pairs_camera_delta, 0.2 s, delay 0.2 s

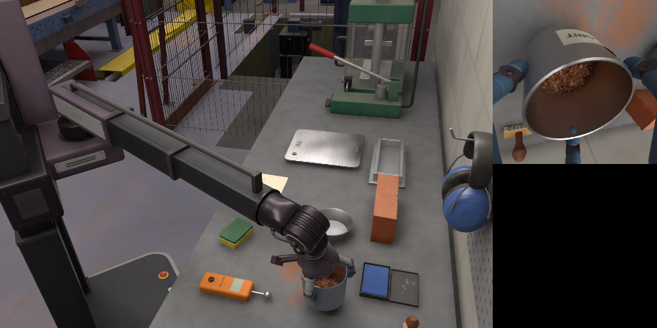R 185 266 1055, 27 57 78, 47 -78 41, 104, tips 0 -59 147, 54 29 147, -53 27 147. Camera 926, -7 -83 -55

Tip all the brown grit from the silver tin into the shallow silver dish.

position x=-2 y=-20 z=-13 rotation rx=-0.4 ry=-0.1 rz=+0.2 grip=-15 thumb thumb_x=+0 thumb_y=+16 thumb_z=-1 index index_x=-29 index_y=-15 index_z=-3 middle middle_x=+30 middle_y=-10 middle_z=-3
